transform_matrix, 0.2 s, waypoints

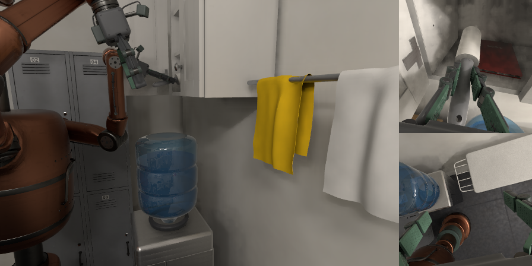R 442 -421 1582, 34 0 -94, 0 -100 0, 138. L 630 46 1628, 94 18 -30, 11 -97 -21, 23. Camera 381 -1054 1574, 34 92 -18, 94 -34 0
right matrix: 0.941 0.001 0.337 0.442 0.000 -1.000 0.003 -0.421 0.337 -0.003 -0.941 1.582; gripper: 0.138
left matrix: 0.332 0.115 0.936 0.630 -0.157 -0.972 0.175 0.046 0.930 -0.205 -0.305 1.628; gripper: 0.023

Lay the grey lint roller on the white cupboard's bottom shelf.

right matrix: 0.941 0.000 0.337 0.442 0.000 -1.000 0.001 -0.421 0.337 -0.001 -0.941 1.582
left matrix: 0.417 0.133 0.899 0.687 -0.163 -0.962 0.219 0.066 0.894 -0.238 -0.380 1.622; gripper: 0.000
